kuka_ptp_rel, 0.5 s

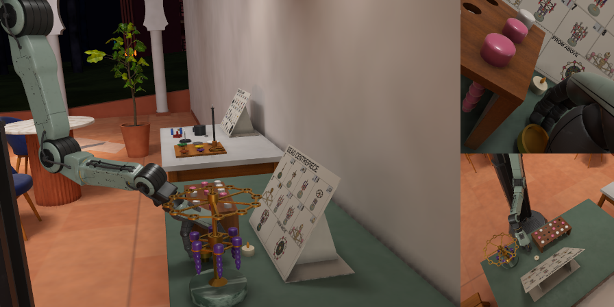R joints 39 3 86 22 -56 -36, 519 -254 31, 3 -1 -100, 99 -17 3, 52, tips 20 21 149, 31 92 150, 8 92 150, -13 48 80. Torso joints 730. Camera 400 -1418 594, 17 96 -23, 98 -19 -5

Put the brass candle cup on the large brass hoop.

GRIP(25.8)
SET_thumb({thumb_x 0.2, thumb_y 5.5, thumb_z -0.1})
SET_index({index_x -0.3, index_y -7.9, index_z -0.2})
SET_middle({middle_x 0.0, middle_y -9.8, middle_z -0.1})
SET_ring({ring_x 0.0, ring_y 1.0, ring_z -0.1})
